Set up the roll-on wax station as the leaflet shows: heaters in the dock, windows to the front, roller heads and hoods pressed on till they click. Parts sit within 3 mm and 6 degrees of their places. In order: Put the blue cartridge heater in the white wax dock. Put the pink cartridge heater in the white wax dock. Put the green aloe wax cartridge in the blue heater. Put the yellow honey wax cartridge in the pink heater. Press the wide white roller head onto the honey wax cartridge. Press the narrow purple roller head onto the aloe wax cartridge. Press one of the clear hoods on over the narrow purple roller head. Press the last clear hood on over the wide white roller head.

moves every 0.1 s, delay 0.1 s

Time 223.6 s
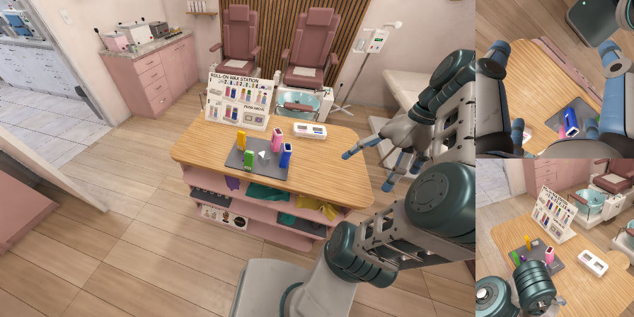C548 R608598332500600500405500532161t500407658i593500658m500593658r407500658e572551272

hold
R500497500
R500490500e500491500
R500483500e500482500
R500480500e500478499
R500484500e500482499
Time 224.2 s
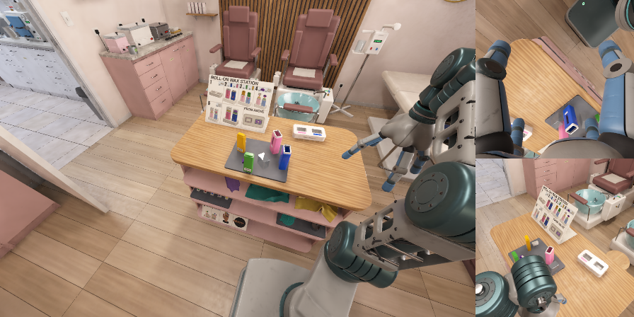C548 R608597332500600500405500532161t500407658i593500658m500593658r407500658e572552273

R500492500e500490500
R500498500
hold
hold
hold
B502500500
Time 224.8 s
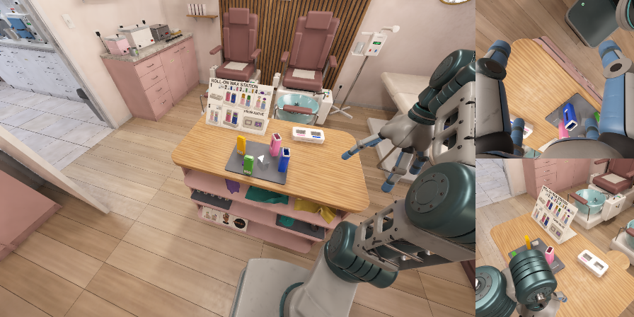C548 R608598332500600500405500532161t500407658i593500658m500593658r407500658e572551272

B510500500
B523500500
B535500500
B545500501
B553500501
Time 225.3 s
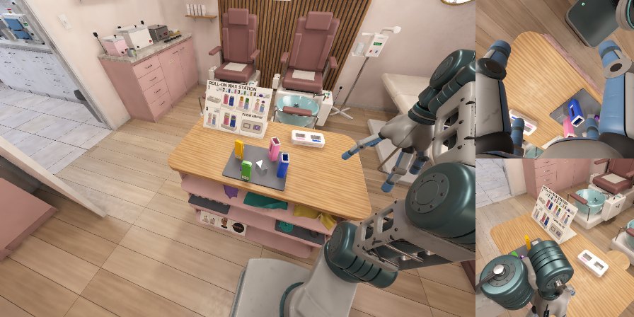C548 R608598332500600500405500532161t500407658i593500658m500593658r407500658e571551270

B558500500
B560500500
B558500501
B554500501
B546500500
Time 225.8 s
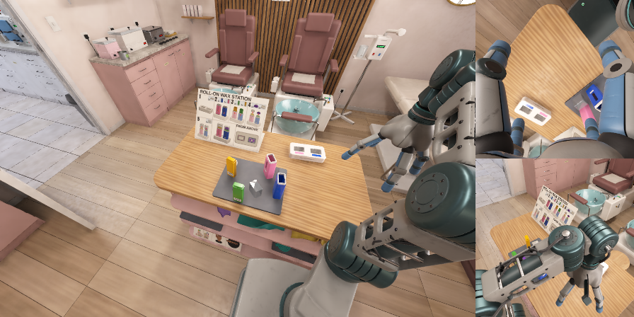C548 R608598332500600500405500532161t500407658i593500658m500593658r407500658e571551269

B536500500
B524500500
B511500500
hold
hold
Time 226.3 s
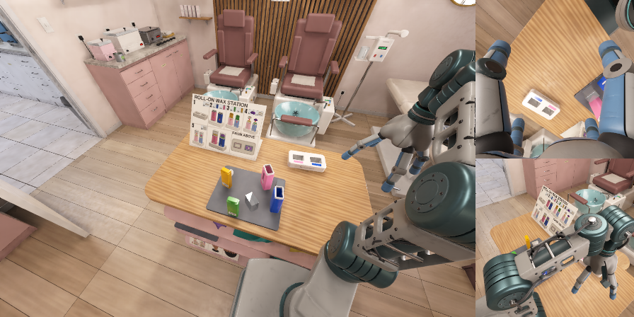C548 R608598332500600500405500532161t500407658i593500658m500593658r407500658e572551273

hold
hold
hold
R494502500t500503500i497500500m500497500r503500500
R487506501500499500500t500512500i488500500m500488500r512500500
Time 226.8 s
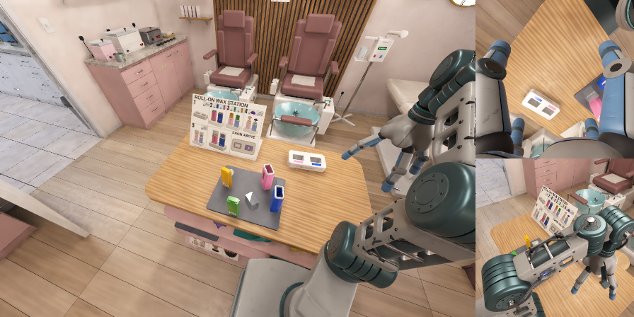C548 R608598332500600500405500532161t500407658i593500658m500593658r407500658e572551273

R475512501500498500500t500512500
R463517501500498500500t500511499i489500499m500489499r511500499
R452521502500497500500t500511499i490500499m500490499r510500499
R445523503500496500500t500512500i489500500m500489500r511500500
R443522502500496500500t500513500i488500500m500488500r512500500
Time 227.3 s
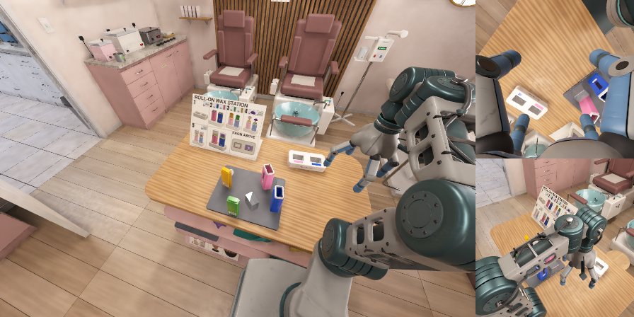C548 R589606334500600500404500528132t500426657i576500657m500576657r424500657e566552267

R442521502500496500500t500513500i488500500m500488500r512500500
R441521502500496500500t500512500i488500500m500488500r512500500
R441522502500496500500t500512500i488500500m500488500r512500500
R443525501500496501500t500512500i488500500m500488500r512500500
R447528502500496501500t500512500i488500500m500488500r512500500
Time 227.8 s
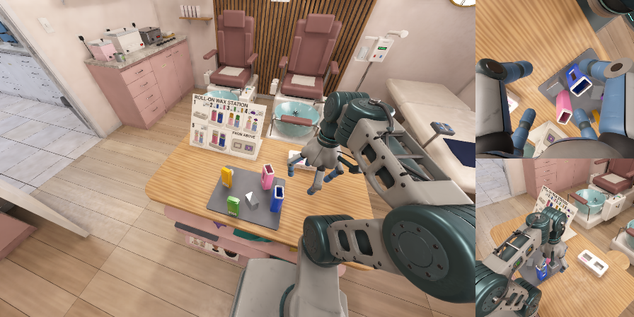C548 R558619335501600500402501522094t500446657i559500658m500558658r441500658e561554263

R455530502500496501500t500505500i488500500m500488500r512500500
R465529501t500505500i495500500m500495500r505500500
R480523500i495500500m500495500r505500500
R492516500500499501500t500504499i494500499m500494499r506500499
R498508501t500513497i480500495m500480495r520500495
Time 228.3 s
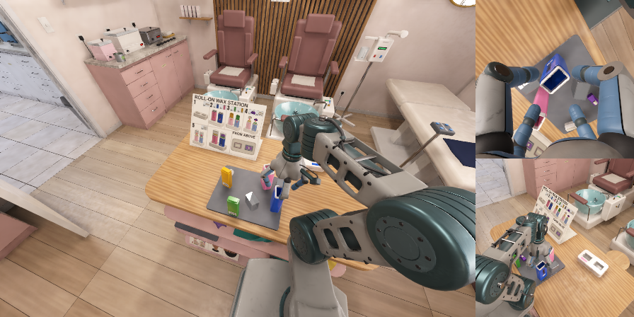C548 R540633335501600500402501517072t500456657i547500658m500547658r453500658e557554267

Rt500504500i494500499m500494499r506500499
Rt500496501i504500501m500504501r496500501
R501500500
hold
R501501500
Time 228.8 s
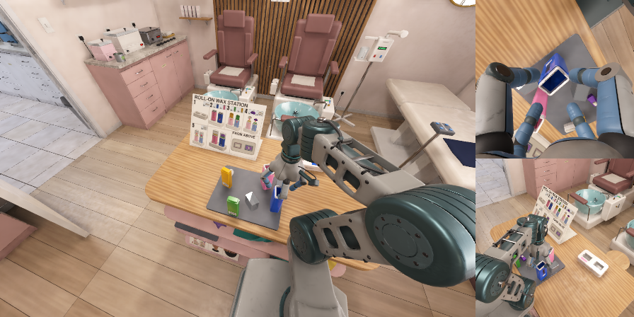C548 R540634336500600500401500517067t500457657i543500657m500543657r457500657e557553267

R501506500
R501513500
R501521500
R501524500
R501520499
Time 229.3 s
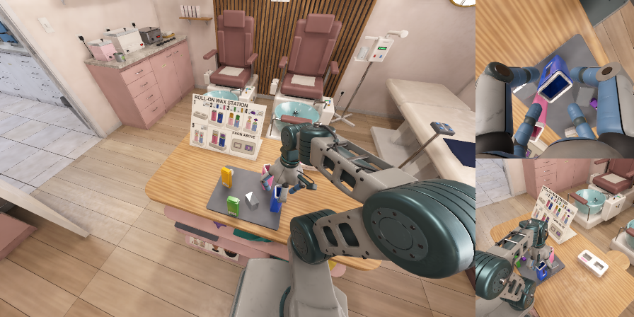C548 R540641336500600500401500517069t500456657i544500657m500544657r456500657e556553269

R501513499
R500506500
hold
hold
Rt500502500i498500500m500498500r502500500
R500500500t500511500i488500500m500488500r512500500
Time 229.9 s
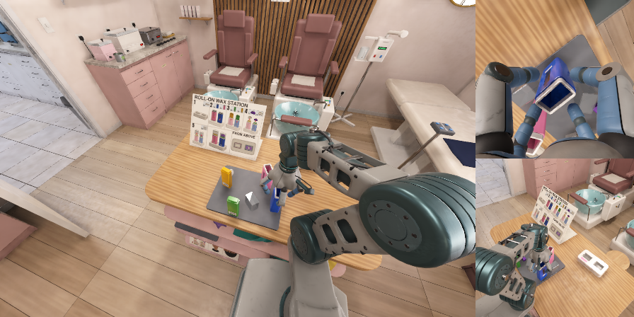C548 R540646336500600500401500517069t500456657i544500657m500544657r456500657e556552271

Rt500511500
Rt500512500i488500500m500488500r512500500
Rt500512500i501500500m500488500r499500500
Rt500500499i495500498m500498499r505500498
Rt500505496i481500493m500488494r518500493
